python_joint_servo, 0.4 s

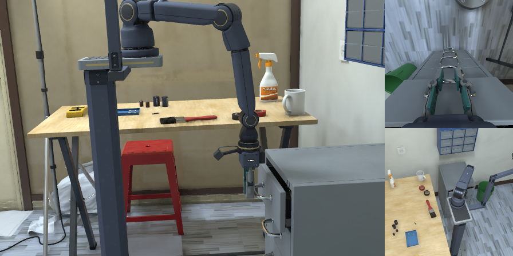R joints 35 90 4 85 -40 7 4, 430 -200 582, -1 0 -100, 0 100 0, 24. Camera 206 -1477 1090, 5 97 -23, 100 -6 -4
arm.servo_j([0.618, 1.570, 0.074, 1.478, -0.693, 0.126, 0.074])
arm.gripper.move(0.024)

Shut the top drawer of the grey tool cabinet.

arm.servo_j([0.623, 1.575, 0.099, 1.441, -0.690, 0.155, 0.065])
